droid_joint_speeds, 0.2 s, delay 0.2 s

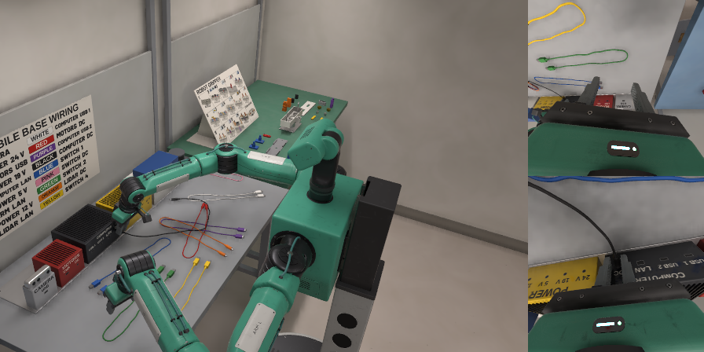R joints 88 0 -94 60 74 -77 63, 741 76 54, 31 0 -95, 2 100 0, 18. L joints 103 95 -90 126 92 -78 12, 457 449 174, 38 -14 -91, 34 94 0, 60. Torso joints 556. Base. Camera -153 1166 1178, 27 -80 -53, -92 -37 9

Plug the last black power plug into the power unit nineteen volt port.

[0.22, 0.15, -0.08, 0.38, 0.18, -0.08, 0.20, 0.83, 0.02, -0.01, 0.03, -0.01, 0.03, -0.04, 0.00, 0.45, -0.017, 0.000, 0.000, 0.00]
